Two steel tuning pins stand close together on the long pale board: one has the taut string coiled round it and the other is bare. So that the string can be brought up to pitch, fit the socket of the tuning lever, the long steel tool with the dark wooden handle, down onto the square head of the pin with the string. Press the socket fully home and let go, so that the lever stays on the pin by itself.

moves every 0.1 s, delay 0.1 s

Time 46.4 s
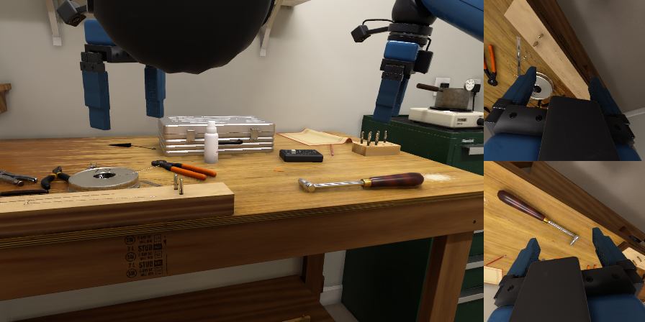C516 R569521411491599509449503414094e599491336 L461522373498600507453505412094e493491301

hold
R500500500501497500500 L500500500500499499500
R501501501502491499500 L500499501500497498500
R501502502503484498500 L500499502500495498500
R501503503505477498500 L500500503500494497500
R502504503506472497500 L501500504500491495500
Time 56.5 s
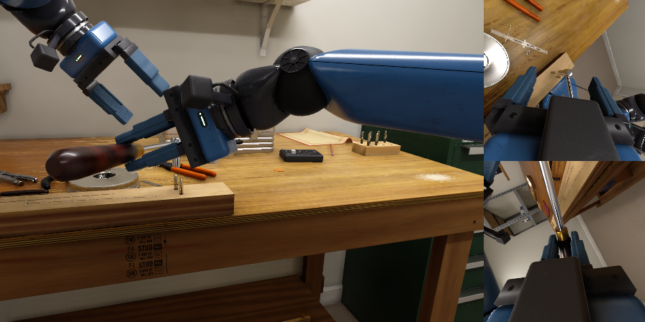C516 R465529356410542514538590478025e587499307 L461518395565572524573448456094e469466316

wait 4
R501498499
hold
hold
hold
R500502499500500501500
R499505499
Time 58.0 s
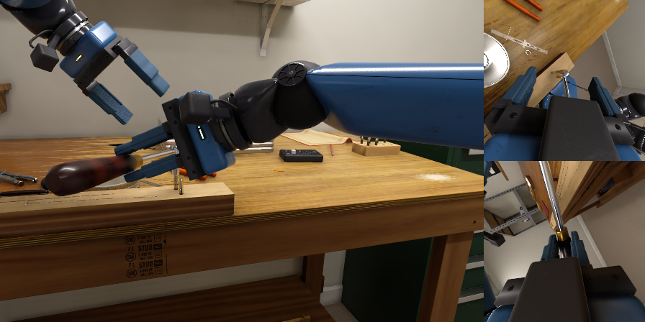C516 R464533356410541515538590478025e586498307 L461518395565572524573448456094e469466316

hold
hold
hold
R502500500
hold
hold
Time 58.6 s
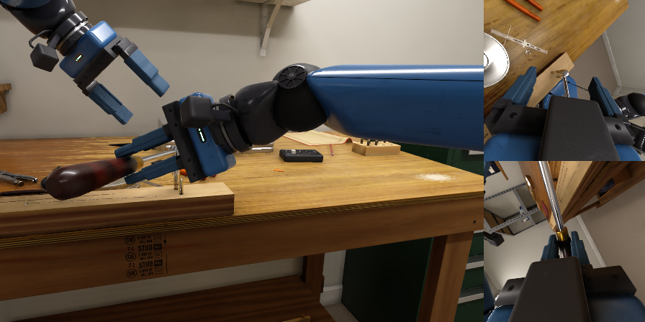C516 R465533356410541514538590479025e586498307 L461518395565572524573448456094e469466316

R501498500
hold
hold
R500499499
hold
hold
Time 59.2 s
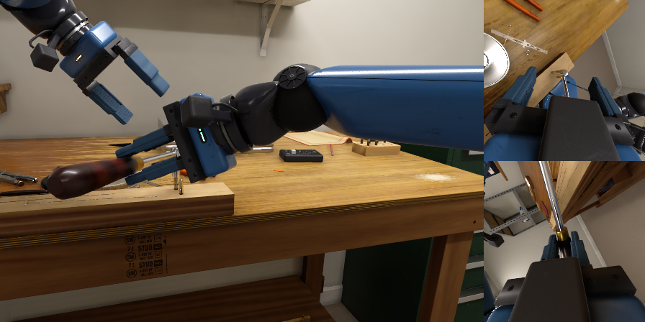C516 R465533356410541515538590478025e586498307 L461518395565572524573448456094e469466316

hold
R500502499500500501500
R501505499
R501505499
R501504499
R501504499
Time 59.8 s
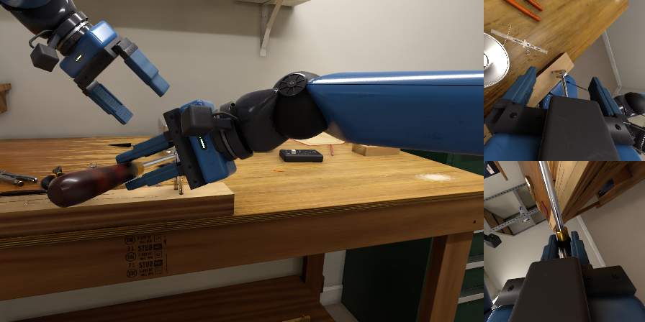C516 R465535356410541515537590479025e586498307 L461518395565572524573448456094e469466316

R501504500
R501503500
R501503500497501500500
hold
hold
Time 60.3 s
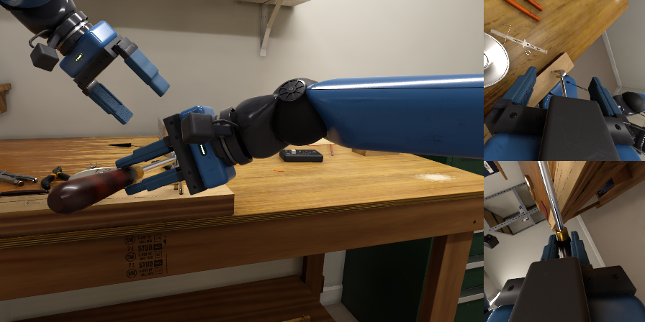C516 R465536356410540515537591479025e586498307 L461518395565572524573448456094e469466316

R501503500499501499527
R501502500
R501501500
hold
R500499499500501500500 L500498499
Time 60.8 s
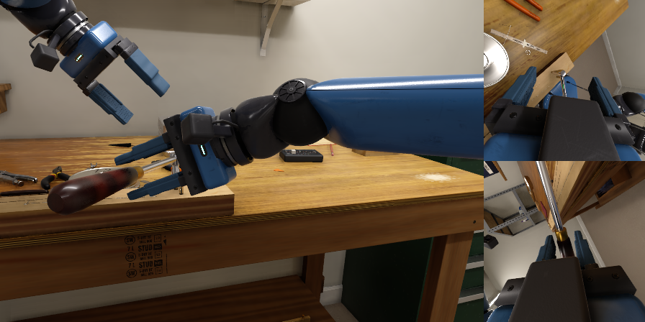C516 R465537356410541515538590479050e586498307 L461518395565572524573448456094e469466316

L499496497
R504498499 L499495495
R509495498 L499493494
R515492497 L498492493
R519490496 L498490492
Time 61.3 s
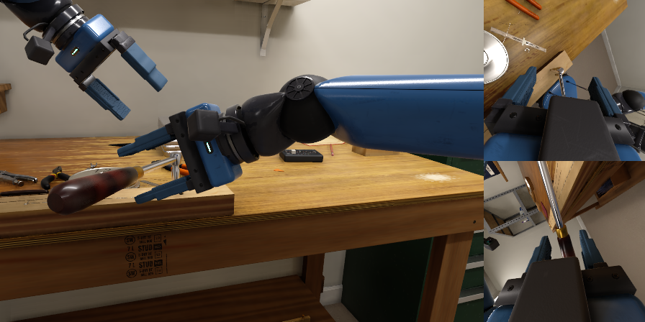C516 R468535355410541516537590479052e588499306 L460516393565572524573448456094e470468315

R524486495 L498489491
R528482495 L498489491500500500500
R531477494 L498489491
R531472494500499500500 L498490491
R527471495 L498491492
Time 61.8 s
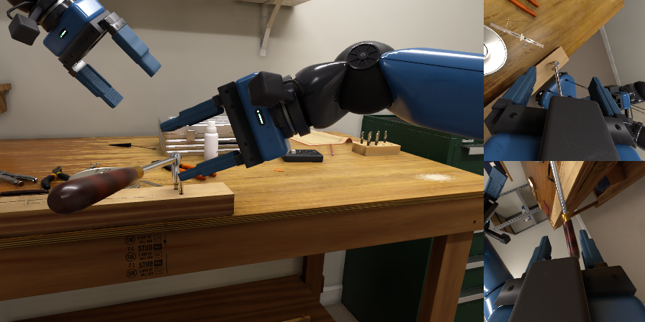C516 R483525353410541516538590479052e601503300 L459510388565572524573448456094e470472311

R521474496 L498493494
R514481497 L499495496
R508488498 L499497497
R504494499
hold
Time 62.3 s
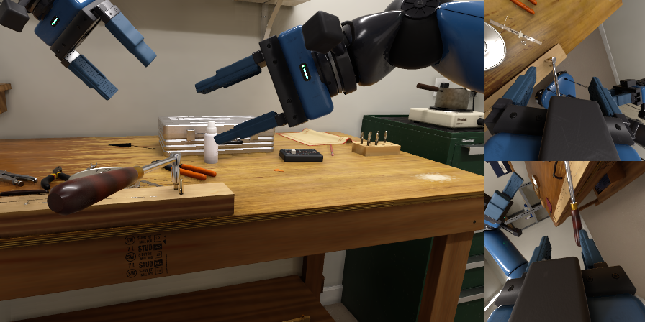C516 R492514351410541515538590479052e608505295 L458507385565572524573448456094e470474309

R500499500
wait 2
R500500500 L500499500
hold
R499500501 L500499500
hold
R500500500
hold
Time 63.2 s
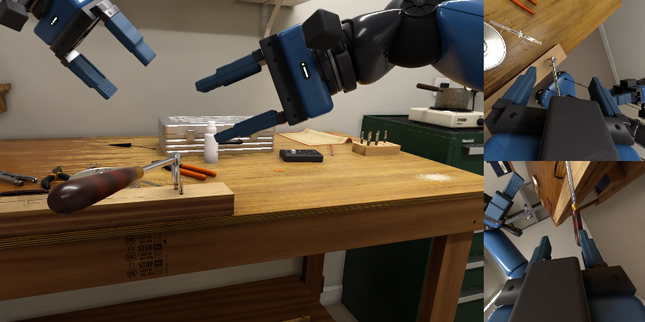C516 R492514352410541515538590479052e608504296 L458507385565572524573448456094e470474309

hold
hold
hold
hold
hold
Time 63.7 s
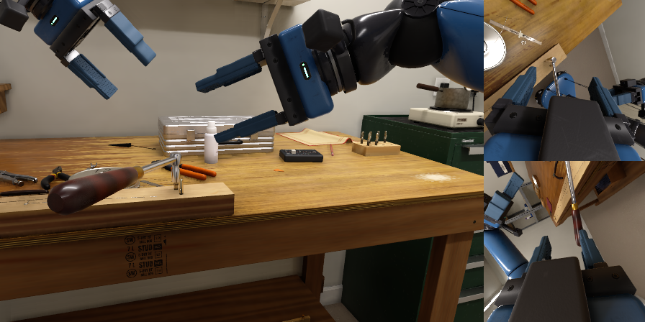C516 R492515351410541515538590479052e608504295 L458507385565572524573448456094e470474309

hold
hold
hold
hold
hold
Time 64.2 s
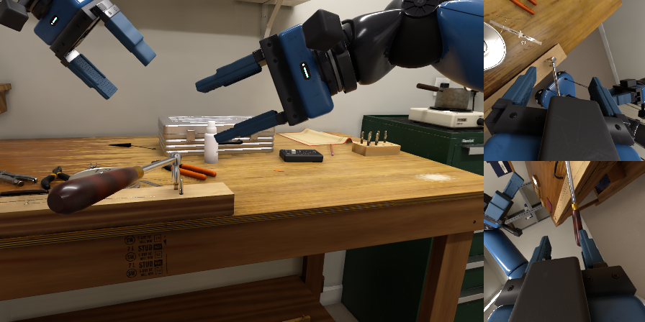C516 R492515351410541515538590479052e608504295 L458507385565572524573448456094e470474309

done
